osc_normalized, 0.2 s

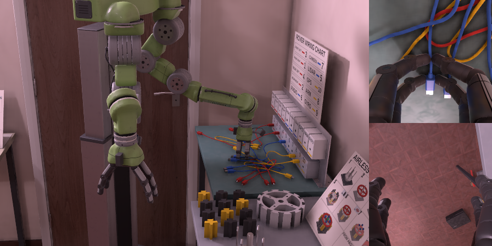R 297 -617 265, 0 0 -100, 100 7 0, 126, tips 18 -74 147, 18 74 147, -18 74 147, -18 -74 147. L 420 241 14, -1 0 -100, 14 -99 0, 0, tips 19 8 144, 18 -8 143, -18 -13 145, -18 13 146. Base. Camera 847 -1629 918, -33 87 -37, 93 36 1

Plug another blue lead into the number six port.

[0.000, 0.000, 0.000, 0.000, 0.000, 0.000, -1.00, 0.000, 0.000, 0.000, 0.000, 0.000, 0.000, 0.000, 0.000, 0.000, 0.000, 0.000, 0.000, 0.001, 0.001, 0.082, 0.000, 0.000, 0.000, 1.00, 0.000, -0.006, 0.006, 0.000, 0.004, 0.004, 0.000, 0.005, -0.002, 0.000, -0.011, 0.001, 0.000, 0.000, 0.000]
